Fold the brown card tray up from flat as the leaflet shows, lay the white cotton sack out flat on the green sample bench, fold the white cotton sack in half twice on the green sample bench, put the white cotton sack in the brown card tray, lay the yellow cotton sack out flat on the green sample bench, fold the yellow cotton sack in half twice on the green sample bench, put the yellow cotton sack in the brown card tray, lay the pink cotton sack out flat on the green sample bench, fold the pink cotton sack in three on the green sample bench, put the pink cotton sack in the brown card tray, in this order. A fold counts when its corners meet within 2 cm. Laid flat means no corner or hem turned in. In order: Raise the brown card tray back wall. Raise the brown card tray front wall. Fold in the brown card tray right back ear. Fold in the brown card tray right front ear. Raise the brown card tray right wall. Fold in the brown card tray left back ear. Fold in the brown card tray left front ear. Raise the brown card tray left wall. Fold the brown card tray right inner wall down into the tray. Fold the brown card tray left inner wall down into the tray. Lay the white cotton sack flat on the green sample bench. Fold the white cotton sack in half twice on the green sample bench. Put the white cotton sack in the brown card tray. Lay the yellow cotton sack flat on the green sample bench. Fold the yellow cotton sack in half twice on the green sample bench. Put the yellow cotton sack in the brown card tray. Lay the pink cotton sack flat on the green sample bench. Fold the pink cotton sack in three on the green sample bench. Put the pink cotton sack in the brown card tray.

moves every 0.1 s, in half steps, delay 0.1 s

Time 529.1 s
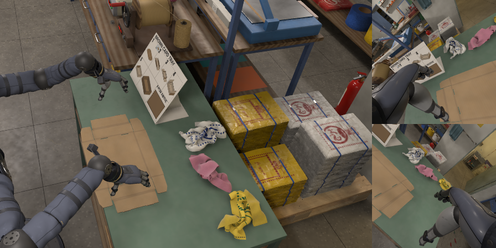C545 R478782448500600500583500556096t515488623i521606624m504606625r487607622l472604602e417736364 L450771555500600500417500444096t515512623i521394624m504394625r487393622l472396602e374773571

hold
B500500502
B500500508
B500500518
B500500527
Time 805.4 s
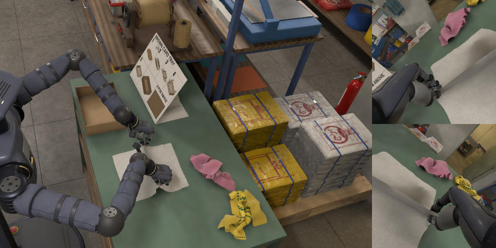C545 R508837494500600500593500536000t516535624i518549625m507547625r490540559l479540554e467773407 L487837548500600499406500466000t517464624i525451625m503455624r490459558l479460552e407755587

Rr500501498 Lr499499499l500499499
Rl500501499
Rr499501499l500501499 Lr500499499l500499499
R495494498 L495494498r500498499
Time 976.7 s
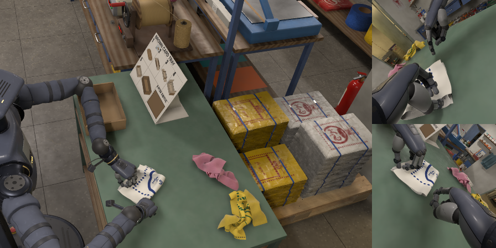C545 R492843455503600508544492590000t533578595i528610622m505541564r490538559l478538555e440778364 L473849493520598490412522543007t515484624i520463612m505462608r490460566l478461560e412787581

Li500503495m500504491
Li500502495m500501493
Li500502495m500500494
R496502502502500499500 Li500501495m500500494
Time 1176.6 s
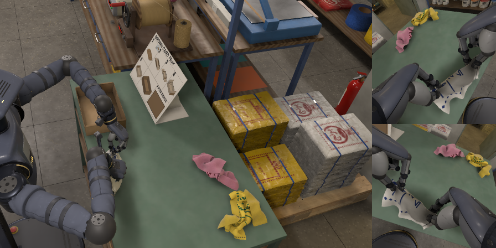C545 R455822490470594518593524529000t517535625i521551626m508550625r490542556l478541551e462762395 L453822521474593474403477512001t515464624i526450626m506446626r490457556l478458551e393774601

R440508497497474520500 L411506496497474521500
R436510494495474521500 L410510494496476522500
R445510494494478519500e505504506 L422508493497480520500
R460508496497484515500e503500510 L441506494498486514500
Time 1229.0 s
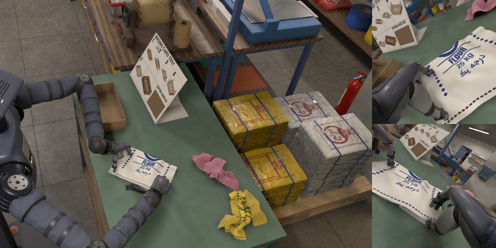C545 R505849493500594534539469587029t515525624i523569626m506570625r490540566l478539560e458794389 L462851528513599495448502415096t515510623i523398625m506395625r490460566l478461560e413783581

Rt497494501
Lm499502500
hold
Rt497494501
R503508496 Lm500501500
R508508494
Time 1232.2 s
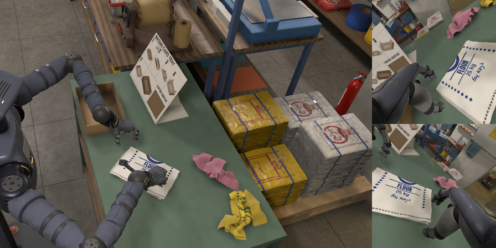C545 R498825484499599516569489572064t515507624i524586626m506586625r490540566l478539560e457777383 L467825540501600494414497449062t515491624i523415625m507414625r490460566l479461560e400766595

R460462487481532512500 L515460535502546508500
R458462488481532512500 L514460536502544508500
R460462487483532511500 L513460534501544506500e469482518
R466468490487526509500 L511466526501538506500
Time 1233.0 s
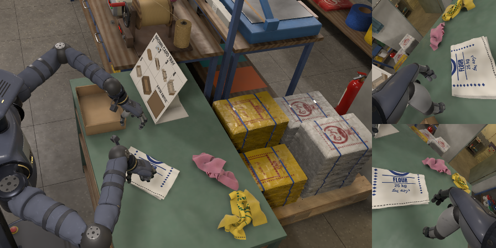C545 R485813479490600498590510542064t515507624i524586626m506586625r490540566l478539560e460767388 L471812551490599498401490498064t515493624i523414625m507414625r490460566l479461560e389760603

L499500498500500500500
L500502500
R496510509504510500500 L512512496496506500500
R493522522510520497500 L524524490492512497500
R492538533514534497500 L541538484487520496500
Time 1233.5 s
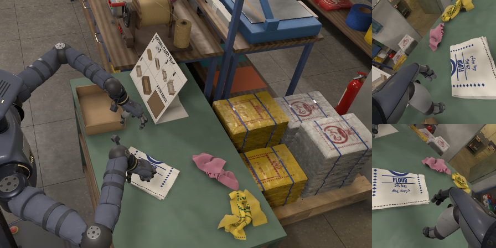C545 R485813480490600499591509540064t515507624i524586626m506586625r490540566l478539560e460767389 L472813550490599497401490500064t515493624i523414625m507414625r490460566l479461560e389761603

R489548544518544495500e522518547 L554550479482526496500
R487552549520550494500 L559556479479530495500
R488552551520550494500 L560556476479530495500
R485556550520550494500 L559558474479530495500
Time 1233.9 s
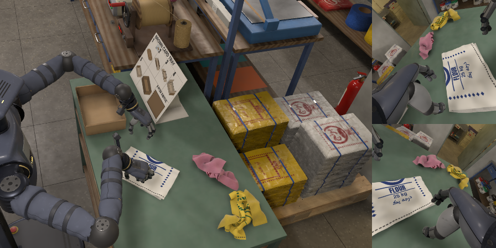C545 R483823489496599514599503511064t515507624i524586626m506586625r490540566l478539560e465772398 L482823546491599487402493519064t515493624i523414625m507414625r490460566l479461560e395770600

R489558548517550494500 L554562470481532494500
R494566546509546491500 L544568459487534491500
R499570543502540490500e506548591 L533572454490532489500e535560453
R501564529499526494500e500538565 L519566466495522491500
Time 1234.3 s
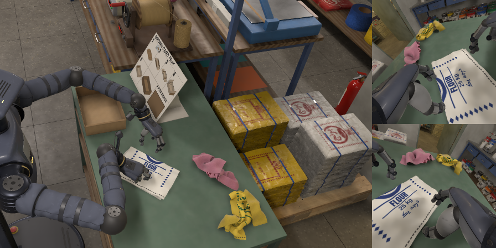C545 R481836500508597524597498475064t515507624i524586626m506586625r490540566l478539560e469783416 L494836538490597476410501543064t515493624i523414625m507414625r490460566l479461560e404785591

R500554513500512496500e497528533 L507554483499512494500
R499540503 L501538493
R497526499 L498526496
R499514498 L500512500
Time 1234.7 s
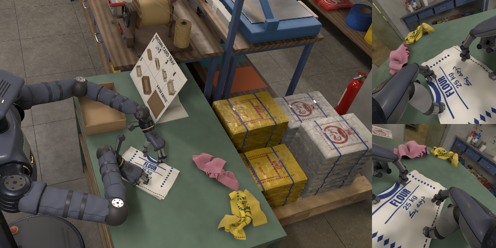C545 R482848504514596523593495463064t515507624i524586626m506586625r490540566l478539560e468790425 L496848533491596475415505553064t515493624i523414625m507414625r490460566l479461560e407793585

hold
L500500500
hold
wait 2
R501502502 L500502500
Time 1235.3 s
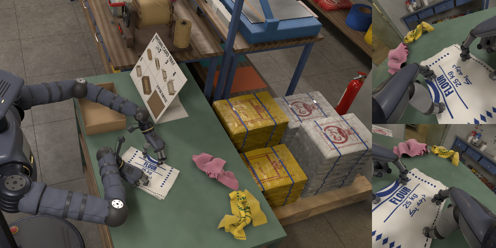C545 R482850504514596523593495463064t515507624i524586626m506586625r490540566l478539560e468791425 L497850533491596475415506552064t515493624i523414625m507414625r490460566l479461560e407794585

L500504500
R500504500 L499506498
R500506500
hold
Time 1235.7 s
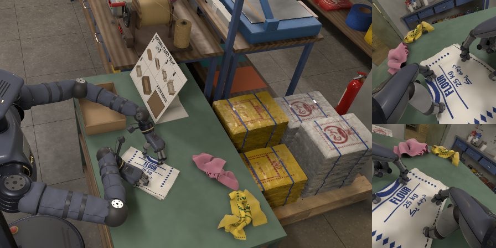C545 R482850504514596523593495463064t515507624i524586626m506586625r490540566l478539560e468791425 L497850533491596475415506552064t515493624i523414625m507414625r490460566l479461560e407794585

hold
Rt500504500i500498499m500497500 Lt500496500i500504500m500503500
R501504502t500506500i500496499m500495500 Lt500494500i500506500m500505500
R501506502i500496500 L499506498m500505500
R501508502499500498500t500505500i500494500m500495500 L499508498t500494500i500505500m500505500
Rt500505500m500495500 L500508500497500499500i500505500m500505500
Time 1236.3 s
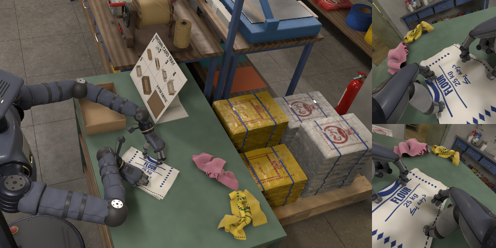C545 R482850505514596523593495463057t515511624i523582625m506582625r490540566l478539560e468791426 L496850533491596475415505552056t515490624i523419625m507418625r490460566l479461560e407794585

R502508499497500499500t500505500i500495500m500495500 L500508500t499495500m500505500
R502508499i500495500m500495500 L500510500499500498500t499495500i500504500m500505500
R502508499499500498500t499505500m500495500 Li500504500m500505500
R502508499498500496500i500496500m500495500 L500510500498500496500t499495500i500504500m500505500
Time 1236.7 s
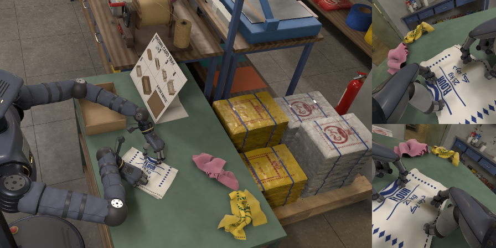C545 R482850505515596523593494464048t516514624i523577625m506578625r490540566l478539560e468791426 L496850533491596474415506552048t516487624i523424625m506423625r490460566l479461560e407794585

Rt499504500i500496500m500495500 Li500504500m500505500
Rt499504500i500496500m500495500 Lt499495500i500504500m500505500
R503508501498500496500t498504500i500496500m500495500 L501508502498500496500i500504500m500505500
Rt498504500i500496500m500495500 Lt498496500i500504500m500505500
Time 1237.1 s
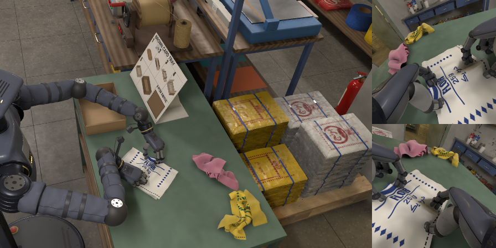C545 R482850505516596522593493464039t517517624i523571625m506572625r490540566l478539560e468791426 L496850533493596474415508552039t516483624i523429625m506429625r490460566l479461560e407795585

R500508500498500496500t498504500i500496500m500495500 L500510500498500496500t498496500i500504500m500505500
R500508500497500495500t499504500i500496500m500495500 L500510500496500497500t498496500i500504500m500505500
Rt499504500i500496500m500495500 L500510500496502497500t499496500i500504500m500505500
R502510499495500496500t498504500i500496500m500495500 L500510500497502495500t499496500i500504500m500505500
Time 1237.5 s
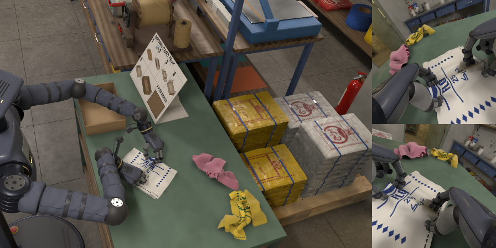C545 R482850505519596522593490464028t517522624i523566625m506565625r490540566l478539560e468792427 L496850533495596472415511552028t516478624i523435625m506436625r490460566l479461560e406796586

R502510499496502493500i500496500m500495500 L500510500496500493500t498496500i500504500m500505500
R500510500496502493500t498503500i500496500m500495500 L500510500496500493500t498497500i500504500m500506499
Rt498503500i500496500m500495500 Lt498497500i500504500m500506499
Rt498503501i500496500m500495500 Lt498497501i500505500m500506500
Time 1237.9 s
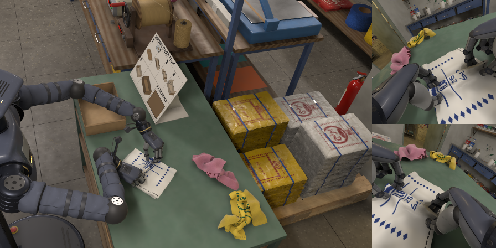C545 R481850505523595520592485463018t517527624i523561625m506559625r490540566l478539560e468792429 L496850533499595470416516552018t517473624i523440625m507442626r490460566l479461560e404797587

Ri500495500m500494500 Lt498497500i500505500m500505500
Rt498503501i500495500m500494500 L500512500t498496500i500505500m500505500
Rt498505500i500495500m500494499 Lt498494500i500505500m500506500
Rt498506500i500495500m500494500 L501512502i500505500m500506499
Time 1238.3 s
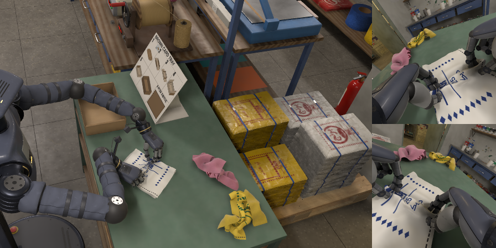C545 R482850505524595520592485463009t517530625i524556626m507553626r490540566l478539560e468792429 L496850533500595470416516552009t517471624i523446625m507447626r490460566l479461560e404798587

Rt498506500i500494500m500494500 Lt498494500i500505499m499502499
Rt498507500i500493499m499499500 Lt498496499i500502499m499504498
R501512502498498501500t499506498i499496498m499497498 Lt498491498i499503499m499507498r500500499l500500499
Rt499513496i498493498m499493497r500500498l501500498 Lt499486496i498506498m499510496r500500497l500500497
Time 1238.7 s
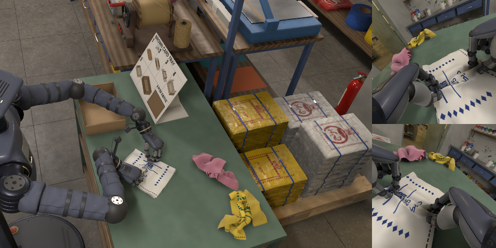C545 R482850505524595519592484463003t517533626i525551626m507550626r490540566l478539560e468792429 L496850533500595470416516552005t517469625i524450625m507448626r490460566l479461560e404798587

Rt500520493i496490496m499488495r500500497 Lt500479493i497509497m498513494
R502510499t501527489i496486494m498486493r500500497l501500497 L500512500t501474490i497511495m498514492r500500497l500500497
R500508500r500500497 L499510503i497511495r500500497l501500498
R500498500r500500497l501500497 L500502504r500500497l501499498
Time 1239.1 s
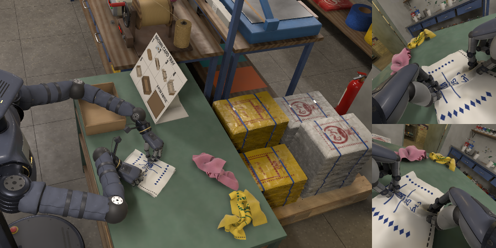C545 R482850505524595519592484464001t517534625i524550626m508548626r490540564l479539558e468792429 L496850532500595470416517552001t516467625i523451625m504452626r490460563l479461557e404798587

R500480500i494489495r500500497 L500482504m500513493r500500497l501499498
R500462500r500500497l500501498 L499464503r500500497l500500498
R500456500r500500497l500500498 L500456500l500500498
R497466499i496488495l500500498 L500466500i498512495r500499497l500500498
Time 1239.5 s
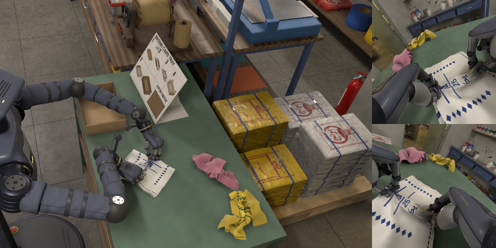C545 R482846505524595519592484464000t516534625i524550625m507549626r490540560l479539555e468790429 L496846533499595470416516552000t516467625i522450625m505452626r491460560l479460554e403796588

R500484500r500501498l500501498 L501484502
Ll500499499
Rr500501499l500501499 Lt501474490r499499499l500499499
Rr500501499l500501499
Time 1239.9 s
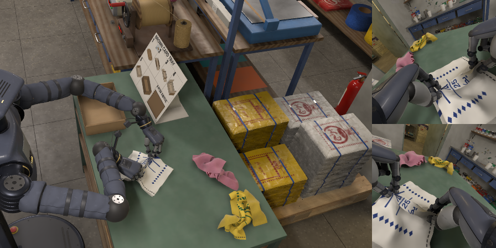C545 R482841505524595519592484464000t516534625i523550626m507548626r490541558l479540552e469788429 L496842533499595470416516552000t517467625i524451625m505452626r491459557l479460552e404793589

Lr499499499l500499499
R496494497r499501499l500501499 L496494500500498500500r500498499
R493480495502496504500r499501499e503480489 L487482497500494504500
R487462493504490507500 L476462497502490508500
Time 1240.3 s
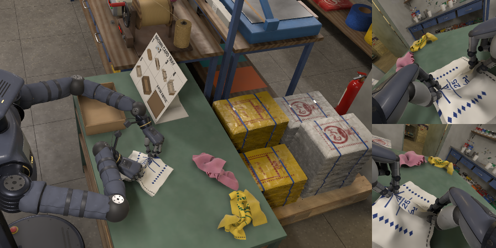C545 R482841505524595519592484464000t516534625i523550626m507548626r490542557l478541551e469788428 L496841533499595470416516552000t517467625i524451625m505452626r490458556l478458551e403793589

R480442488504484512500r500501499 L464442496505484511500e484438531
R474430484504480516500 L454428494507480514500
R473426482504480516500 L449426492506480517500
R470436481504478516500 L444436492505478518500
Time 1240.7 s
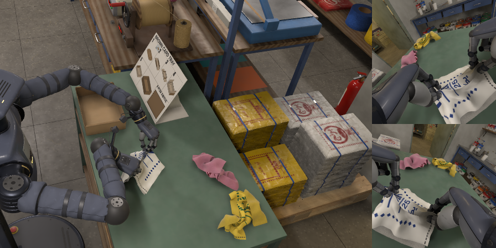C545 R478832503516596523596491472000t516534625i523550626m507548626r490542556l478542551e470781421 L490832532496596472411509544000t517467625i524451625m505452626r490457556l478458551e400782595

R464456482502474517500 L435454491505474518500
R457474482503470519500e491480451 L421474486503472519500
R454484481501468520500 L415484483501470520500
R452488480501468520500 L412488482501468520500
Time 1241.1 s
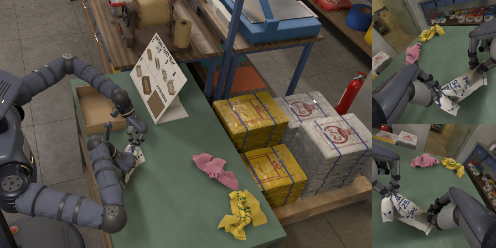C545 R469820499496596527600506492000t516534625i523550626m507548626r490543556l478542551e468776410 L474819530488596474403495524000t517467625i524451625m505452626r490457556l478458551e394771600

R452490480501468520500 L412490482502468521500e474470515
R450494481501468520500 L414494481500468522500e480472510
R448496482499472521500 L414498481500472522500e484482508
R444502483497474521500 L413502479498476523500e486488507
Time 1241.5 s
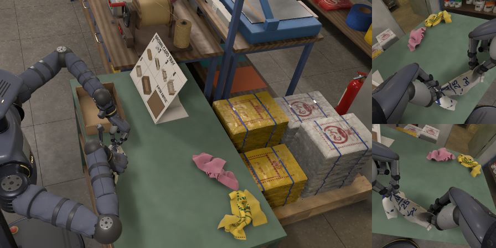C545 R457817495476594524597520517000t516534625i523550625m507548626r490543556l478542551e466775401 L455817526482594470402481500000t516467625i524451625m505452626r490457556l478458551e388765604

R440506483496478522500 L415506478496480522500e486490507
R439512482494482523500 L415512478494482523500
R437512483494482523500 L414512477494482523500
R441512485495482521500 L419512478494484523500
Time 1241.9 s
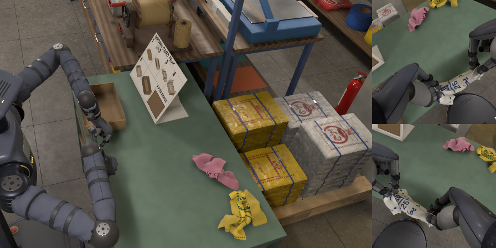C545 R444818491458589516588536531000t516534625i523550625m507548625r490543556l478542551e464776397 L436818521472589464408465485000t516467625i524451625m505452626r490457556l478458551e385763605

R453510488495486516500 L437510483497488520500
R469506491497490511500 L458508488497492513500
R484504495 L478504493499496507500
R496502497499498503500
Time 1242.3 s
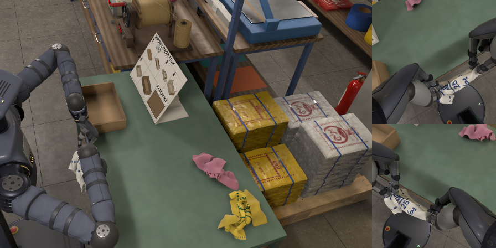C545 R433820488446584508579547539000t517534625i523550625m507548625r490543556l478542551e464778397 L422820517465584458415453477000t516467625i524451625m505452626r490457556l478458551e384764606

hold
hold
hold
hold
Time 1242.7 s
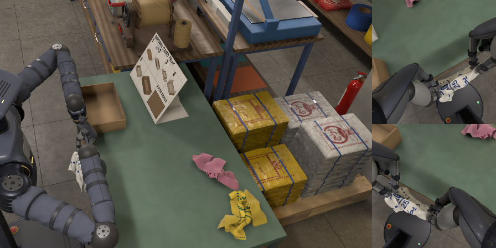C545 R432820487445583507578548539000t517534625i523550625m507548625r490543556l478542551e464778397 L421820517464583458416452476000t516467625i524451625m505452626r490457556l478458551e384764606

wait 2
R489506497499500503500 L489506497497500504500
R480516492498500505500 L480516492496500506500
R483534493498500505500 L481534494e501516502
R489550497 L489552497e504522500
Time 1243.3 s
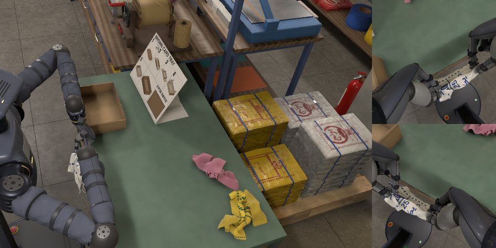C545 R430823486443582507577550539000t517534625i523550625m507548625r490543556l478542551e464779397 L418823516462581456417449477000t516467625i524451625m505452626r490457556l478458551e384765606

R497560499 L499560498e506532499
R507558501 L506558504e504534500
R524546508502500495500 L523546511502500495500e503522501
R542532517504500487500 L542532517505500488500
